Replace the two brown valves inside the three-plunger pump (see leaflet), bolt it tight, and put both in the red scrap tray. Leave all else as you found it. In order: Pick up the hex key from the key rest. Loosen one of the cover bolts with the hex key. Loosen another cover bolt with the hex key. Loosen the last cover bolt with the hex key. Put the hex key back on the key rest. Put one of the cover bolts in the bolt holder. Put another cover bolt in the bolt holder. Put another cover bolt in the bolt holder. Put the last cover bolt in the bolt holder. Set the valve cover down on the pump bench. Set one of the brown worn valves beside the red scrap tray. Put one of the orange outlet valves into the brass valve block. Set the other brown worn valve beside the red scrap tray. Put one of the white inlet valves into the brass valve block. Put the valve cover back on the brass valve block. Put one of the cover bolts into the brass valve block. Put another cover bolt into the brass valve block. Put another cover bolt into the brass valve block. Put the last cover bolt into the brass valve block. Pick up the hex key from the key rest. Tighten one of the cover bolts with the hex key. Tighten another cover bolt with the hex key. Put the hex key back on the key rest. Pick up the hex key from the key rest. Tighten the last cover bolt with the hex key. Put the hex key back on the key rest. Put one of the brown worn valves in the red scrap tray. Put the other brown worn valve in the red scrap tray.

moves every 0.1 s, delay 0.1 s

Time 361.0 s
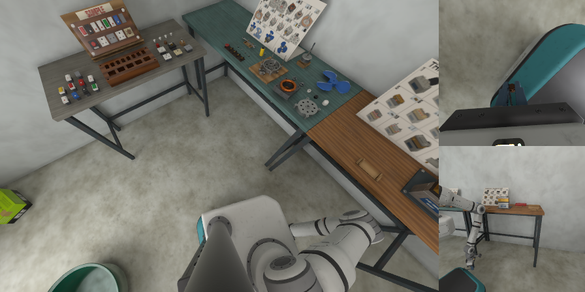C567 R591794223499600502452501412012e628653236 E574566

hold
hold
hold
R501500501500495500500
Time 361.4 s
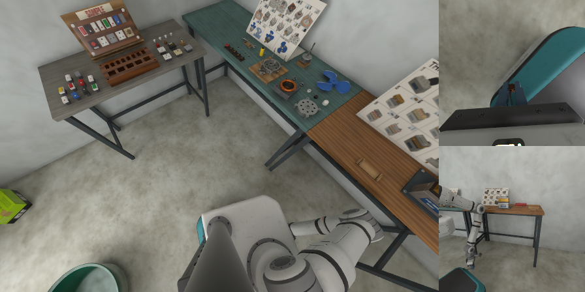C567 R592794224499600502453501412012e628652236 E574566

R503500503500490500500
R504500506500486500500
R505501509500485500500
R506501511500484500500
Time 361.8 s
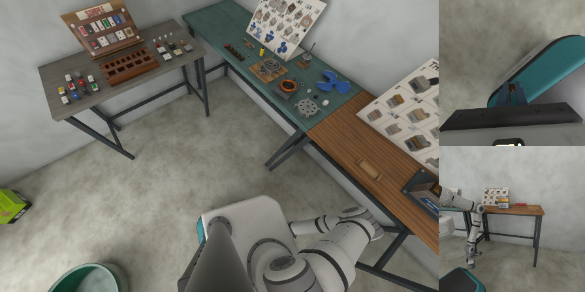C567 R593794226498600501469501405012e627652239 E574566

R506500513500484500500
R504500513500483500500
R502501514500483500500
R502501514501482500500
